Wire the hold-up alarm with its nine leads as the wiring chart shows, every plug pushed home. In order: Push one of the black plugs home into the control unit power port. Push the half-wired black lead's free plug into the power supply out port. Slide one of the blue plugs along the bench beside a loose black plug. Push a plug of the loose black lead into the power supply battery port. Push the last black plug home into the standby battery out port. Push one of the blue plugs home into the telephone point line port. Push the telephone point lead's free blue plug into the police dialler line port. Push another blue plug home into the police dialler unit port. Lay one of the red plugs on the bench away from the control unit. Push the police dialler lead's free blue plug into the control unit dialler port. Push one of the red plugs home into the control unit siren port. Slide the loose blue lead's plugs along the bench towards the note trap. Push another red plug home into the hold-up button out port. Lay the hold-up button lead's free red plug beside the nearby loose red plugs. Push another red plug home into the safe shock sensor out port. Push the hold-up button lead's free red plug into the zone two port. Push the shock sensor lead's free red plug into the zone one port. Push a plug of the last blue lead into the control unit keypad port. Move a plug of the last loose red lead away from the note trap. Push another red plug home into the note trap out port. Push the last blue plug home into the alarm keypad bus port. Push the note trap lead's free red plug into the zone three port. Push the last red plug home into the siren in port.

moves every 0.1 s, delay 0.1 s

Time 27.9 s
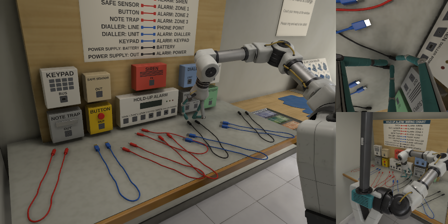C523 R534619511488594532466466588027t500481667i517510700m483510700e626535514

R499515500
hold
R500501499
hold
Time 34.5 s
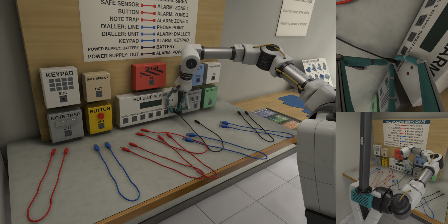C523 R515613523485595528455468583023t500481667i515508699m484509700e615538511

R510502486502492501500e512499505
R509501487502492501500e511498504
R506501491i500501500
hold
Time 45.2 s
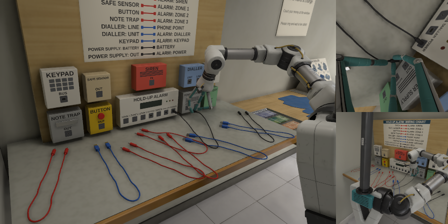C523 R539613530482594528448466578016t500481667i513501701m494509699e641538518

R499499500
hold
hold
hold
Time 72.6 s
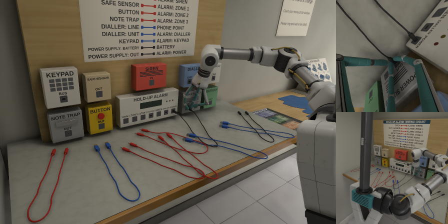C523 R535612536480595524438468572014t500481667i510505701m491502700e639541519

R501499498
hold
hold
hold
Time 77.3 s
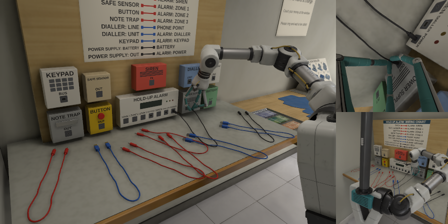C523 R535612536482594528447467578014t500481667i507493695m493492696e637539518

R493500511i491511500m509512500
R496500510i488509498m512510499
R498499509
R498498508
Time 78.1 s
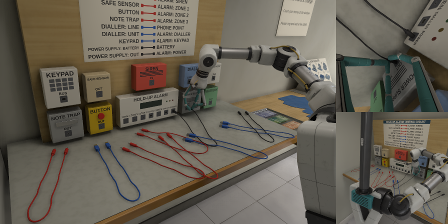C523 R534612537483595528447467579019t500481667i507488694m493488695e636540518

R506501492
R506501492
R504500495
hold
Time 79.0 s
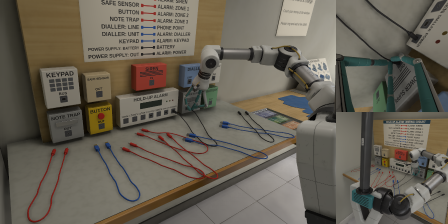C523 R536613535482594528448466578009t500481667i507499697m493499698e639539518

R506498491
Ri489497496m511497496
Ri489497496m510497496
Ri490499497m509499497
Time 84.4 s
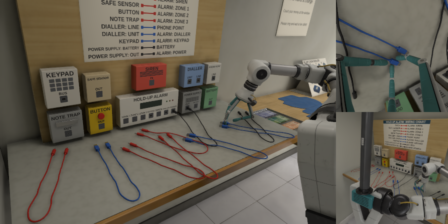C523 R582623517468594511410466529026t500481667i517510700m483510700e694558514

Ri494496500m507496500
Ri493496499m506497500
Ri491496498m507496499
Ri490496498m509496498
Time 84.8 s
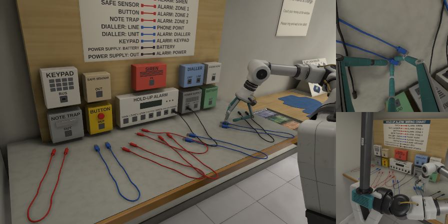C523 R581623517468594511411466529018t500481667i513506701m488506701e694558514

Ri489497497m511496497
Ri487497496m512496496
Rm513497496
Ri486499496
Rm514498496
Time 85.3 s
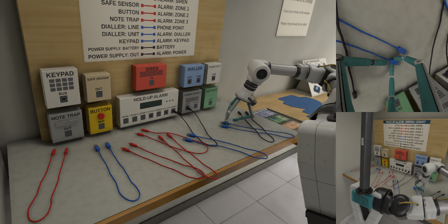C523 R582622517468594511411466529017t500481667i512506701m489506701e694558513

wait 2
R503496505500503500500
R506492512500506500500
R511490522500512500500
R514489528500517500500
R516492533500522500500
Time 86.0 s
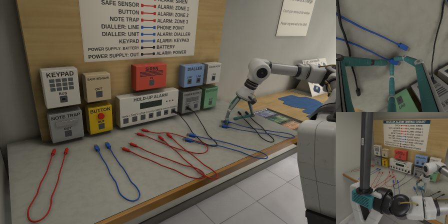C523 R584621522469594513413466536017t500481667i512506701m489506701e696558512

R517495535501524500500
R517498537501525500500
R516499536501525500500e504500499
R514499533500525500500e502499500
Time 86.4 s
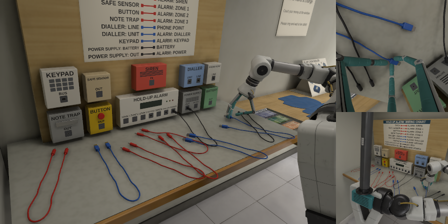C523 R590620534473594521425466557017t500481667i512506701m489506701e698559511

R513499529500524500500e498498500
R510501523500521499500e497499501
R507503518501518500500e496499501
R505505511e498500501
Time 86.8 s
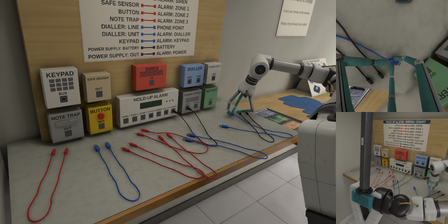C523 R595620544479594527442466574017t500481667i512506701m489506701e698558512

R503506504501506500500
hold
R500502499
hold
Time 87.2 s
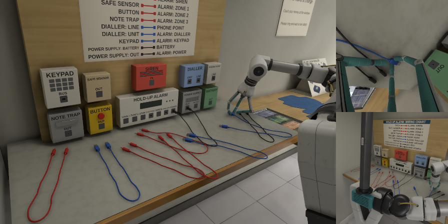C523 R596622546482594529448466578017t500481667i512506701m489506701e698558512

hold
hold
Ri506504500m494504500
Ri505503499m495503499
hold
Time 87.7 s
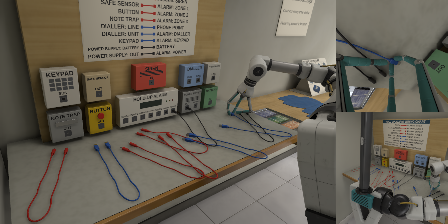C523 R596622546482594529448466578022t500481667i515508700m485508700e698558512

R500499498i505502500m495503500
Ri503502500m497502500
hold
hold
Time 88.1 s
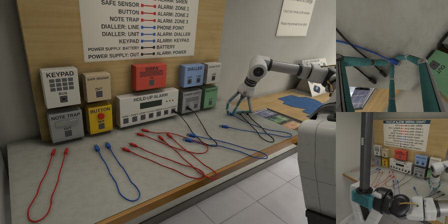C523 R596622546482594529448466578029t500481667i519511700m481511700e698558512

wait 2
R500489497500504500500
R501479496500508500500
R502466495500513500500
R505459495500518500500
R513461500500521500500
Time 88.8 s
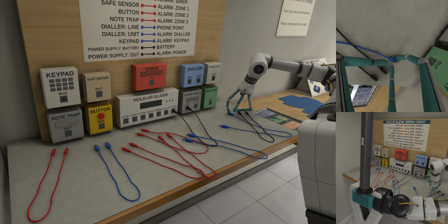C523 R597616545484594530455466583029t500481667i519511700m481511700e696556512

R520468505500522500500
R525481510500522500500
R526490512500522500500
R522497512500519499500
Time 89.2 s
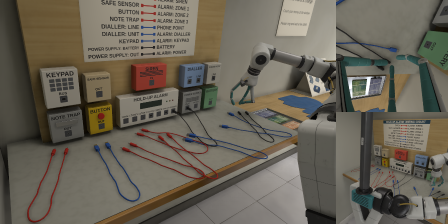C523 R603607547491594533477466591029t500481667i519511700m481511700e697554511

R518499509500516499500e503500498
R511499505e503499498
hold
R502499500501502500500
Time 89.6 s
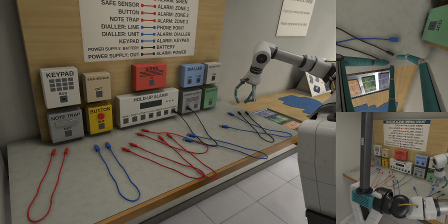C523 R609607551497594534492466594029t500481667i519511700m481511700e698554511

R500499499
hold
hold
R498512498
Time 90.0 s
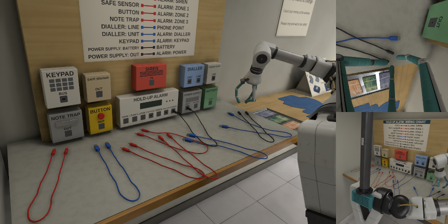C523 R610607551498594534493466594029t500481667i519511700m481511700e698554511

R496525498
R495536498
R495538499
R497531499
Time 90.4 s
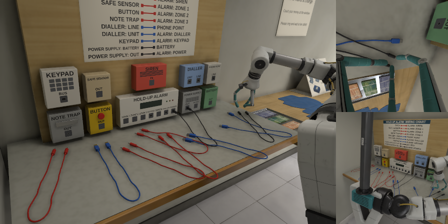C523 R608616551498594534493466594029t500481667i519511700m481511700e697556511

R498523499
R499513499
hold
hold
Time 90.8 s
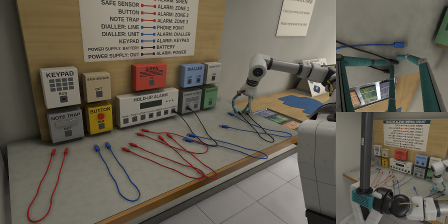C523 R608623551498594534493466594029t500481667i519511700m481511700e697558512

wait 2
Ri494497500m506497500
hold
Ri494496500m507496500
Ri493496499m507496499
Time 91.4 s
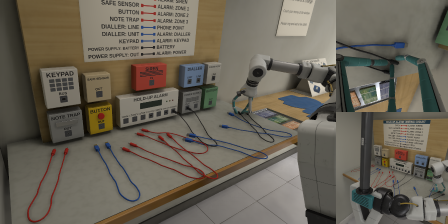C523 R608623551498594534493466594021t500481667i514508700m486508700e697558512

hold
Ri494497499m505497499
Ri492497499m508496499
Rm508497499
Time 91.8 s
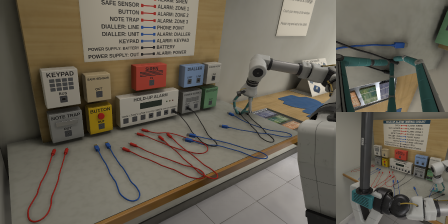C523 R608623551498594534493466594016t500481667i511505700m489505700e697558512

Ri491498498m510497498
Ri488498497m512497496
Ri487498496m513498496
hold
hold
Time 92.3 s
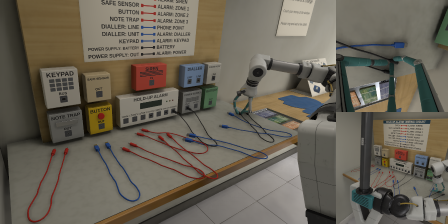C523 R608622551498594534493466594015t500481667i510505701m490505701e697558512

R500488498
R498475498
R493459497500497500500e494487500
R486452494500494500500e489480501
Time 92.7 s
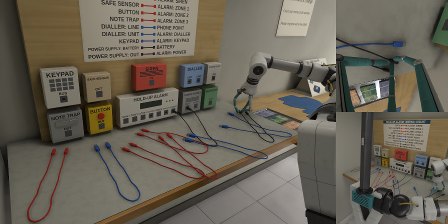C523 R607617551497594534492466594015t500481667i510505701m490505701e697556512

R472460489500490500500
R459474483500488500500
R449487481500486500500
R444494480500486500500
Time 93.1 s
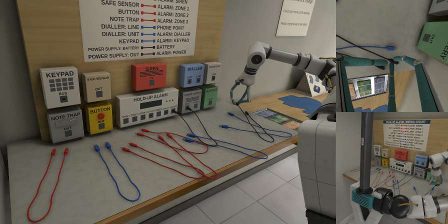C523 R596607547494594533481466592015t500481667i510505701m490505701e689549514

R443496480500486500500
R442497480500486500500e456486509
R442498479500485500500e454486507
R441499479500485501500
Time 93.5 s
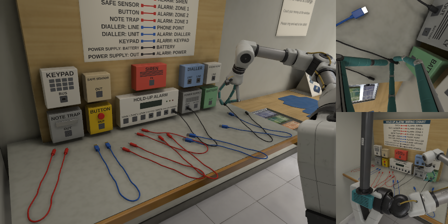C523 R577606542489594532466466588015t500481667i510505701m490505701e674544518

R444500479500485501500
R448502482500486501500
R455507489500487501500
R463512495500489501500
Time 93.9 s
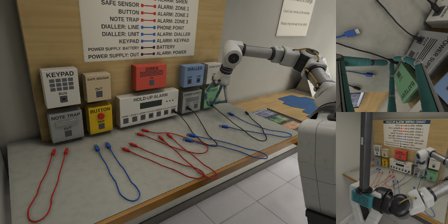C523 R559607537484594529453467582015t500481667i510505701m490505701e660542519

R474515501
R484516505501496500500
R492511504
R496506503
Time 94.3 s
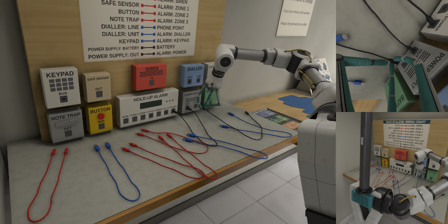C523 R552612538482594529448466578015t500481667i510505701m490505701e654544520

R499501501500500501500
hold
hold
hold
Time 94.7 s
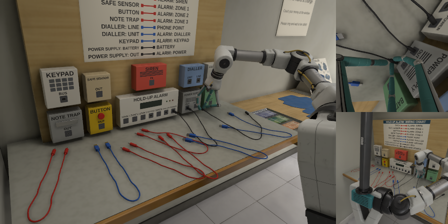C523 R552613539481594529448466578015t500481667i510505701m490505701e655544521

R495498504499500499500
R491497510
R490497511499501499500
R492497509499501499500
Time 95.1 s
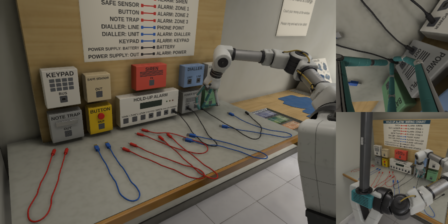C523 R550613541482595527448467579015t500481667i510505701m490505701e652544521

R495497505e494500500
R496497504e496500500
R497498504e496500500
R497498504e496500500
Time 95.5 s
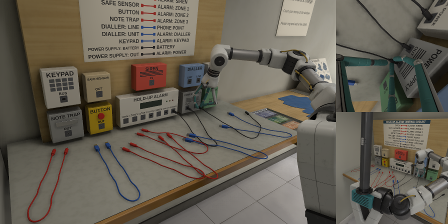C523 R548612543483595527448468579015t500481667i510504701m490504701e650544521

R497497503
R496498503
R495499503
R495498503
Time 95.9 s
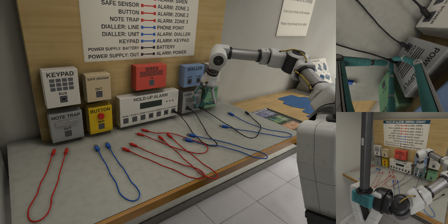C523 R547612544483595527448468580013t500481667i510502700m490502700e649543520

R496498503
R496499504
hold
hold
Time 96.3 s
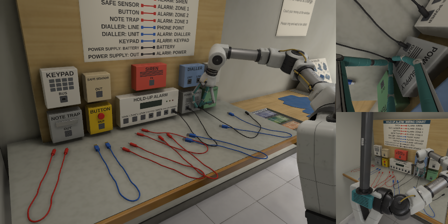C523 R547612545483595527448469579013t500481667i510501700m491500700e648544520

R499499501
hold
hold
R501499498
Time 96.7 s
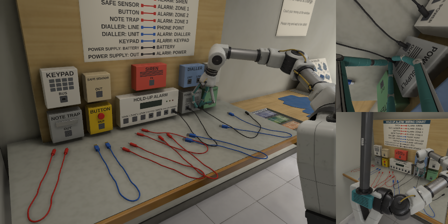C523 R547612545483595527448468579013t500481667i510501700m491500700e648544520

R503499495
R503499495
hold
R501499497
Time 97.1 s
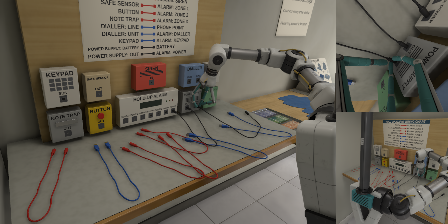C523 R547612544483595527448468579013t500481667i510504700m491503700e649544521

hold
hold
Ri506503499m494503499
Ri505502499m495502499
Ri505502499m495502499
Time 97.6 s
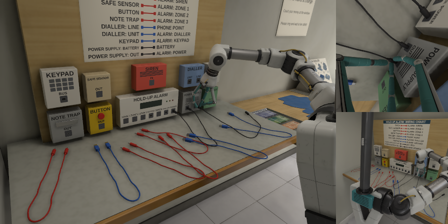C523 R547612544483595527448468579018t500481667i513506700m487505700e649544520

Ri505503500m495503500
Ri502502500m498503500
Ri500502500
Rm501501500
hold
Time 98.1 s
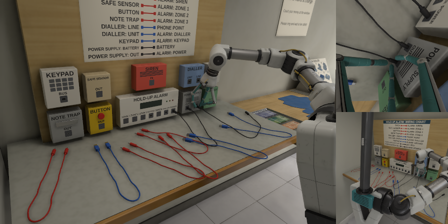C523 R547612544483595527448468579024t500481667i516509699m484509700e649544520

hold
R504501491501499501500
R508502485502499501500
R508502485
hold
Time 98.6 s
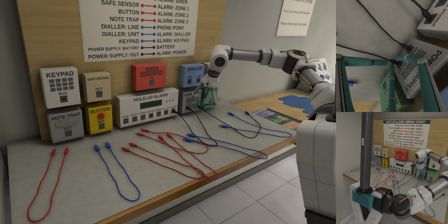C523 R549613541482594528448466578024t500481667i516509699m484509700e652544521

R502500495
hold
hold
hold
Ri490494498m510495498
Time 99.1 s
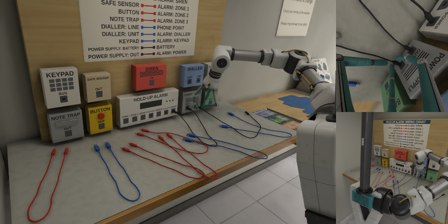C523 R550613540482594528448466578024t500481667i516509699m484509700e652544521

hold
Ri490495498m510495498
Ri491495497m510495497
Ri490495497m511494497
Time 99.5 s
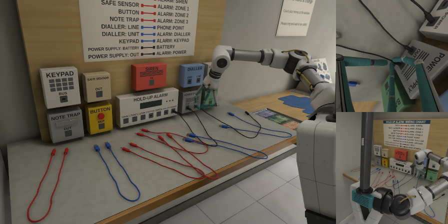C523 R550613540482594528448466578009t500481667i506503698m494503698e652544520

Ri489495496m512495495
Ri487496495m513496494
Ri487497495m513497495
Ri493499498m507499498
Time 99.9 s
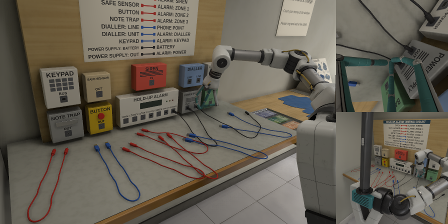C523 R550613540482594528448466578005t500481667i505500697m496500697e652544520

Ri495500499m505500499
Rm504500499
Ri495500499m504500499
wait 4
R499499500
hold
hold
hold
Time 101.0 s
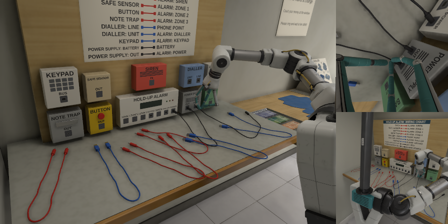C523 R549613541482594528448466578006t500481667i505501698m495500697e652544521

hold
Ri507507501m492508502
hold
Ri508506501m492507502
R500499498i507504501m491507501
Ri504502501m495503501
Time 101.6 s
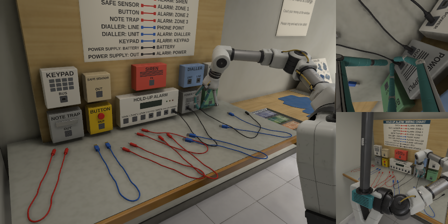C523 R549613541482594528448466578020t500481667i512507699m487508699e652544521

Rm498501500
Rm501499500
hold
Rm501499500
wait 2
R500503498
R501506498
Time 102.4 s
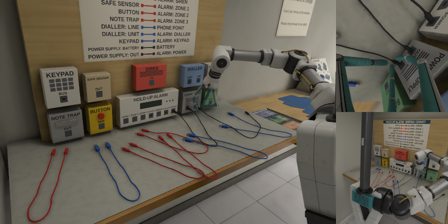C523 R549613541482594528448466578024t500481667i516509700m484509700e652544521

R501507498
hold
hold
hold
